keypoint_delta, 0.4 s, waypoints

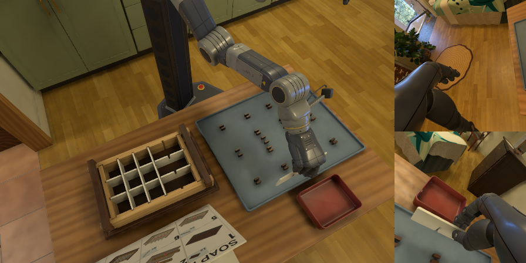R 259 664 273, 4 100 -7, 42 -8 -90, 0, tips 15 39 124, 24 52 126, 7 54 125, -10 40 60, -21 40 54. L 393 493 788, 0 100 0, -83 0 55, 96, tips 15 12 123, 21 -106 124, 4 -106 125, -13 -107 122, -28 -104 102. Base. Camera 759, -4 86 51, 100 5 0

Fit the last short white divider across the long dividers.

R459437503500499500490499497t502520492i497489495m499490495r500502496l500502497 L500500500500500501500500501 B500500500
